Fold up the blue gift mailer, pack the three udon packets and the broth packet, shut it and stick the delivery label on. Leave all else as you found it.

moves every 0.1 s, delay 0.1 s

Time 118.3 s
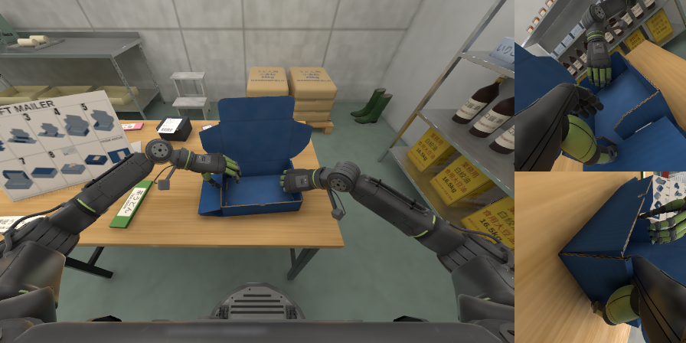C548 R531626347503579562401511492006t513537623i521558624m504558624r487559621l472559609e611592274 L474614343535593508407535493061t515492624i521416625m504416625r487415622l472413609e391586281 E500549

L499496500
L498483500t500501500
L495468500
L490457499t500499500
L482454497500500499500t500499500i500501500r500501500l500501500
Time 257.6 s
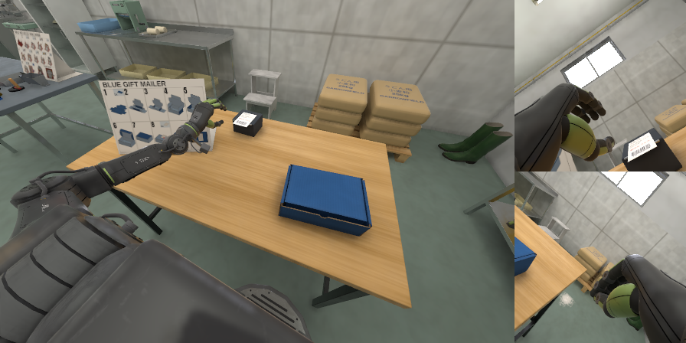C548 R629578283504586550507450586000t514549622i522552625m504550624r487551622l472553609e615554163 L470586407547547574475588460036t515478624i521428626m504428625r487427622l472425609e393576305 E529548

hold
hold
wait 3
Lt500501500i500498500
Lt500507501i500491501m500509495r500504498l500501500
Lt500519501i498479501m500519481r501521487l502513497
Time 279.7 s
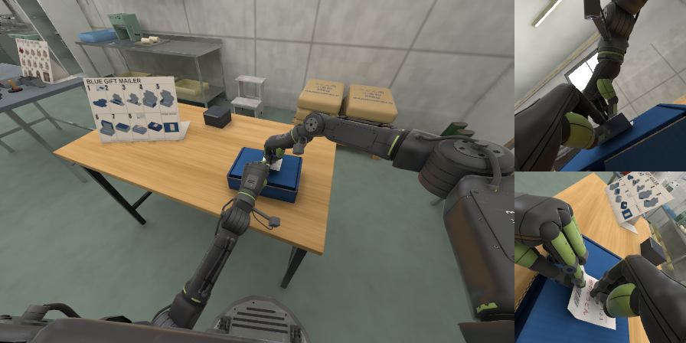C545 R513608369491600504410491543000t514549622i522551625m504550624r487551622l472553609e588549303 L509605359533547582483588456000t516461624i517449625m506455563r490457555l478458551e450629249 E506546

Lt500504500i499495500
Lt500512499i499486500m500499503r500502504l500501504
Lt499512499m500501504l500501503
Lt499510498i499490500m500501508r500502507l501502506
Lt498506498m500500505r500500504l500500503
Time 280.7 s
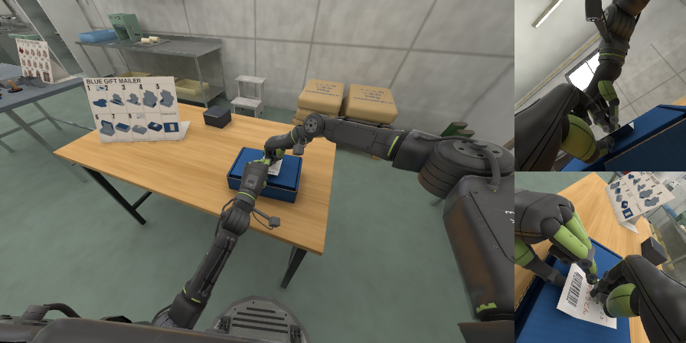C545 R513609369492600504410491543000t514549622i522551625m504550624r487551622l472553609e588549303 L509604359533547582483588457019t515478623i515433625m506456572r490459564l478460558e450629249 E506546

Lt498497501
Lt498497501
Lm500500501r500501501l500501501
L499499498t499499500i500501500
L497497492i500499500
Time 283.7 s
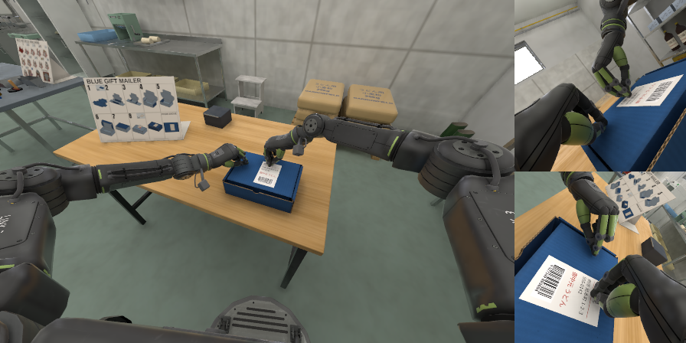C545 R513609369492600504410491543000t514549622i521552625m504550625r487551622l472553609e588549302 L487610372557574536437567460000t511451622i517447626m507456570r490460562l479460556e394562299 E506546

R501499498500503500500 L501504499m500500497r500500497l500500498
R503500497500511500500 Lm500500497l500500498
R504500495500518500500 Lm500500497r500499498l500499498
R504499494500520500500 Lm500500497
R501500493500519500500 Lt510476485i505522484m500500498l500499499
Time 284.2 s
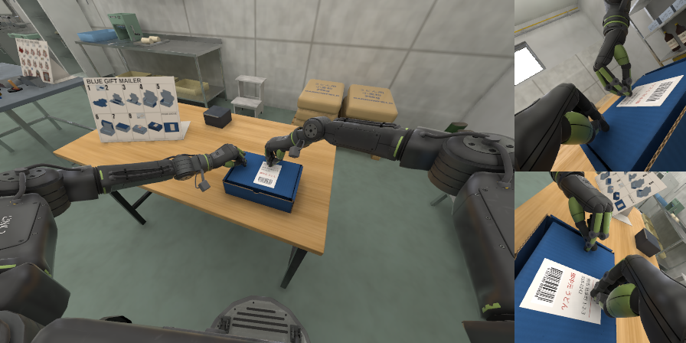C545 R514610368493600505418491556000t514549622i521552625m504550625r487551622l472553609e590544301 L488610372557574536438568461000t509445619i519459621m506454566r490460558l479460553e394563300 E506546

R497500489500517500500 Lt510481490i504518489m500501498r499499499l500499499
R495500485500516500500 Lt509485493i503513492m500502499r499498500l500499500
R493501481500516500500e488478499 Lt508490496i501509495l500500501
R492501480499515500500 Lt508494498i501505498m500502500r500500502l500501502
R492501480499515500500 Lt507499500i499500500m500502501r500501502l501501502
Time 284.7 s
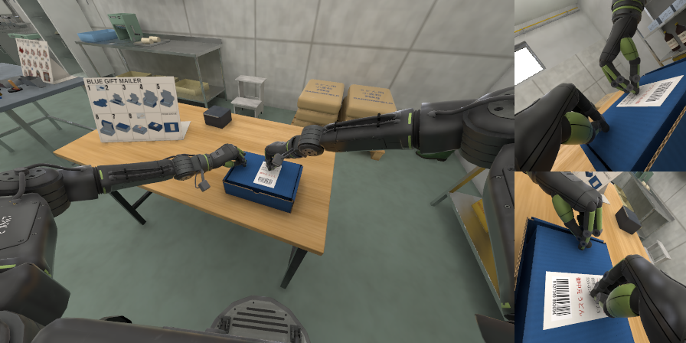C545 R514610362495600507439491579000t514549622i521552625m504550625r487551622l472553609e585527300 L488610372557574536438567460000t509446620i519458621m506454566r490458557l478459552e394563300 E506546

R492501480500516501500 Lt506503502i498497501m500502502r500501503l501501502
R491501480500516501500 Li498497501m500502502r500501503l501501502
R491501480499516500500 Lm500501503l500501502
R492501481499515500500 Lr500500502l500500502
R494501484500512500500
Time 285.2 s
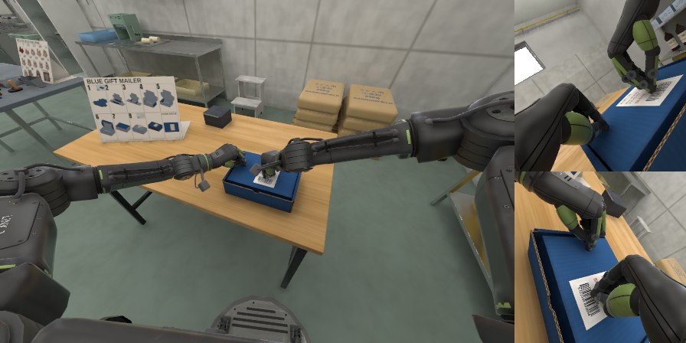C545 R509610352497600508463491593000t514549622i521552625m504550625r487551622l472553609e585530302 L487610372557574536438567460000t508448621i518457622m506456568r490459561l479461555e394562300 E506546

R497500490500507500500 Lr500500501
hold
hold
hold
hold
R491500505e488499504
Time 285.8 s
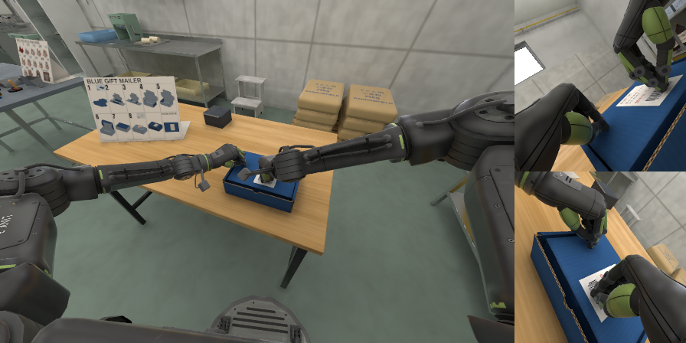C545 R507610348498600509474491596000t514549621i521552625m504550625r487551622l472553609e583531303 L487610372557574536438567460000t508448621i518456622m506456568r490459563l478460557e394562300 E506546

R484500512e480501507
R488500518e483503506
R498499522e492503503
R506499524e498502501
R510499525
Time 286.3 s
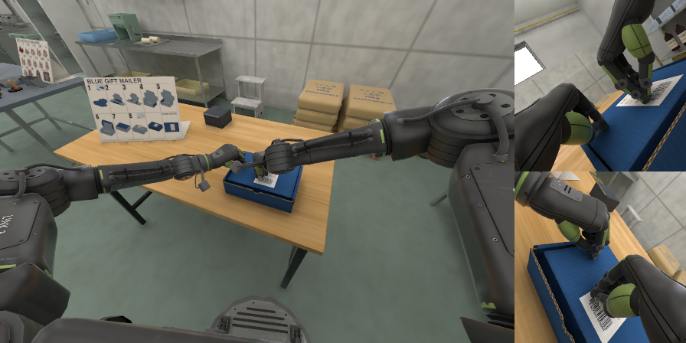C545 R502610355498600508474491596000t514549621i521551625m504550625r487551622l472553609e577531305 L488610372557574536438567460000t508448621i518456622m506456568r490459563l478460557e394562300 E506546

R511498525
R511498524
R512498523
R514498520
R519498510e507499498
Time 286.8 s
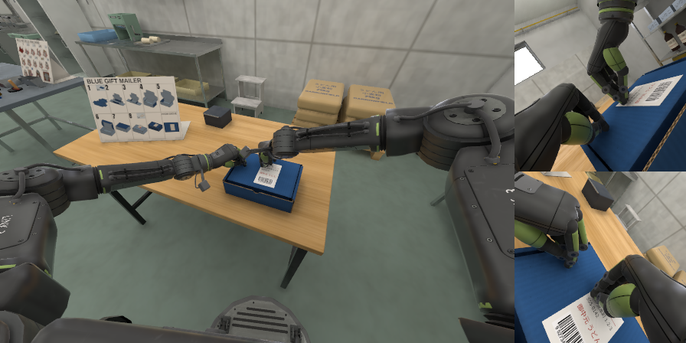C545 R507610368498600508474491596000t514549621i521551625m504550625r487551622l472553609e577533305 L488610372557574536438567460000t508448621i518457622m506456568r490459563l478460557e394562300 E506546

R523499499e515495494
R523499490
R518499485
R507500480
R497500476
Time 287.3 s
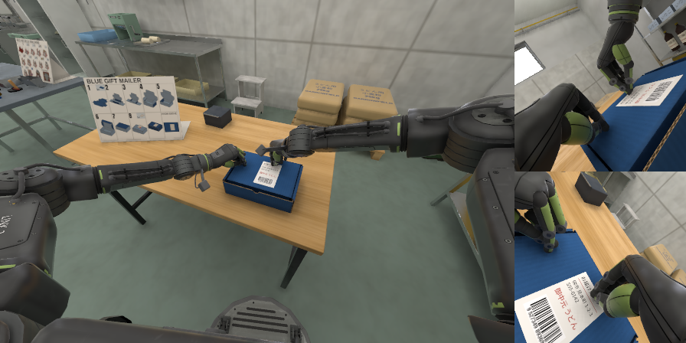C545 R517609368498600509474491596000t514549621i521551625m504550625r487551622l472553609e585532302 L487610372557574536438567460000t508448621i518457622m506456568r490459563l478460557e394562300 E506546

R492500475
R491500475
R491501475e498497500
R492501475
R493501478
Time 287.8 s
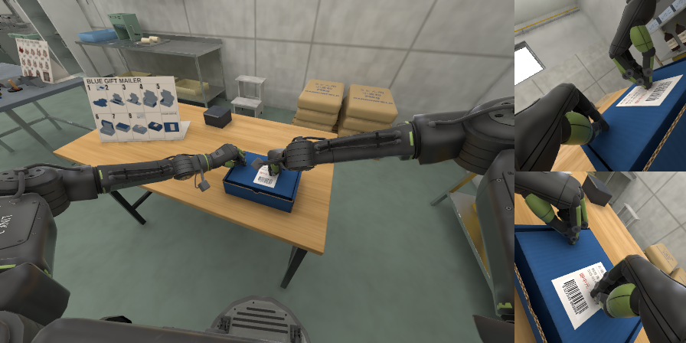C545 R514610355498600509474491596000t514549621i521551625m504550625r487551622l472553609e587531301 L487610372557574536438567460000t508448621i518457622m506456568r490459563l478460557e394562300 E506546

R494501482
R496501489
hold
R501500498
hold
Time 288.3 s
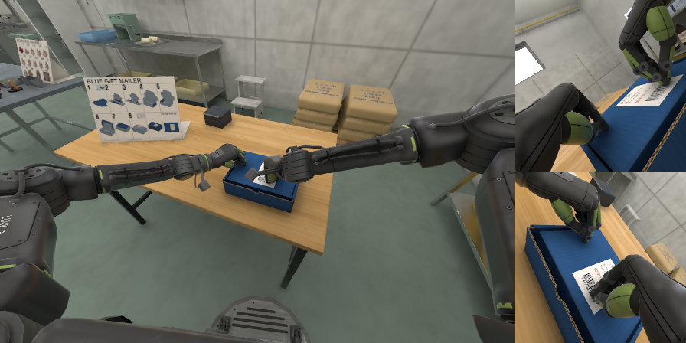C545 R511610347498600509474491596000t514549621i521551625m504550625r487551622l472553609e587531301 L487610372557574536438567460000t508448621i518456622m506456568r490459563l478460557e394562300 E506546

R501497499t507532479 L501500500
R503483499t505524486i498483491m500492496r500501500l500501500 L501490500
R508467498t503504498i499496497m500501499r500504500l500505500e508476489 L499477499
R526461494t502478503i500514501m500512501r500513500l500516500e524472478 L489465497t508506502i499493502m500500502r500500501l501500501
R546463489t502487503i500505500m500507501r500505500l500506500e541477466 L478461496t507511503i498489503r500500502l500500502
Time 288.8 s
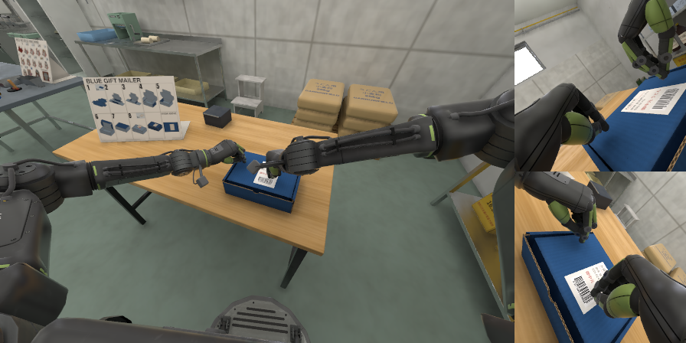C545 R514601346498600509474491596000t514548622i521554625m503552624r487554622l472556609e588526298 L487604372557574536437567460000t508448621i518456622m506456568r490459563l478460557e393559299 E506546

R559469487t501478502i500514500m500511500r501509499l500508500e549485458 L469464496t506527504i497474504l500501502
R562474486t500494501i500504500m500505500r500504500l500502500e550492453 L463470496t507517504i497481504m500500502r500500502l500500502
R563476487t500485500i500515500m501515500r500516500l499514500e547498449 L459474497t506525504i497476504m500501504
R561476487t500496500i500504500m500506501r500506500l500506500e543505447 L459475497t503506501i499496500m500500502l500500501e486479479
R555479488t500486500i500514500m500515500r500514500l500515500e537517453 L464477497t501515500i500487500m500500502e487489480
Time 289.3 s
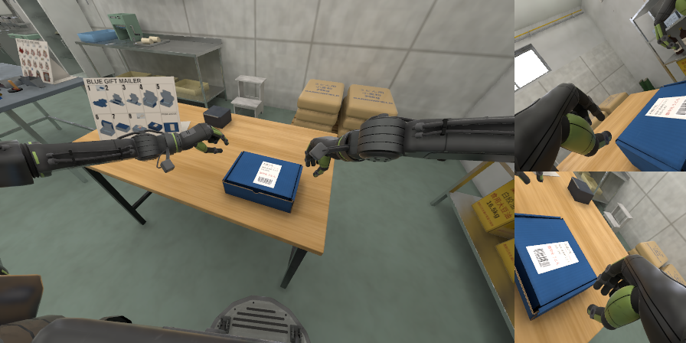C545 R545586340497600509474491596030t515525625i521570626m504569625r487570622l472572610e613519275 L467587371557574536438567460012t514472624i515433626m506456573r490459565l478460559e384542291 E506546

R545483490t500478500i500521500m500522500r500519500l500517499e527519462 L471481498t501523500i500478500m500500501e490496484
R527490494t500470500i500532499m500533500r500530500l500524496 L483489499t500533500i500468500e495499492
Rt500474498i500525498m500526499r500525500l501518494 Lt500527499i500474498l501500500e499499498
Rm500515499r500516499l501512495 Lt500518497i500484497
Rl500507496
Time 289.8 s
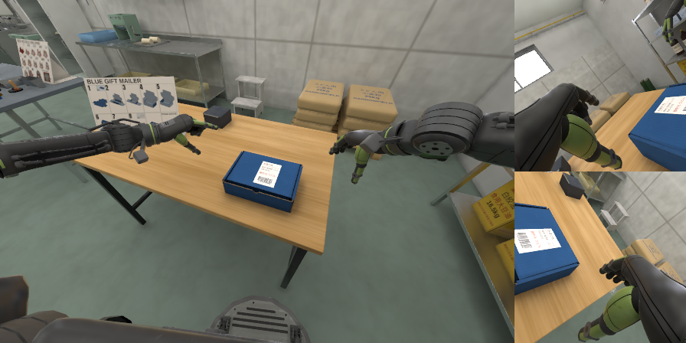C545 R560580337497600509474491596096t515492624i522604625m504604625r487603622l472599605e625525258 L457581370557574536438567460064t515507625i515399625m506456574r490459566l479461560e380538284 E506546

Rl499504498
Rt500499500 Lt500501500
R501499498t500499500 L501498498
hold
R501499499 L501499499
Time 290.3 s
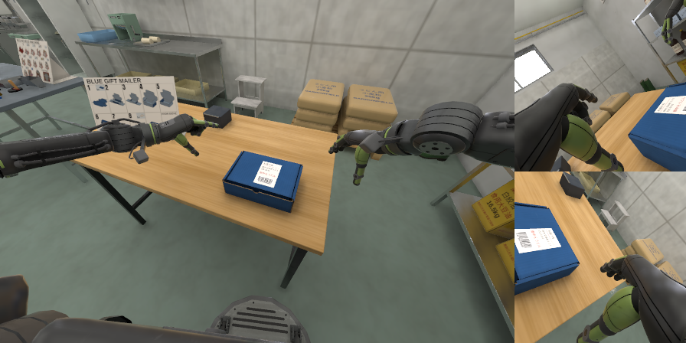C545 R561580337498600509474491596096t515488623i522605624m504606625r487606622l472604603e625525258 L457581370557574536438567460072t515512623i515395624m506456574r490459566l479461560e380538283 E506546

L501499499
hold
hold
hold
hold
